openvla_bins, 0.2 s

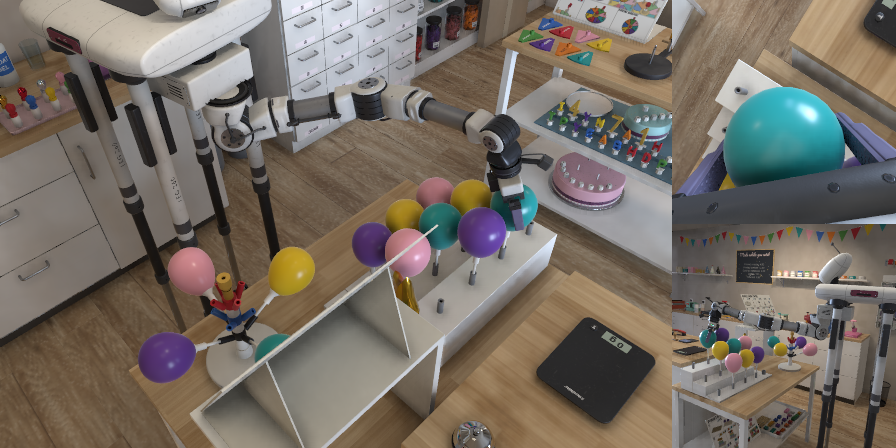R 423 -39 1358, 34 68 65, -4 70 -72, 110. Base. Camera 2004, -5 -71 -70

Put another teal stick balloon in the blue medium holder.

128 128 128 128 128 128 255 128 128 128
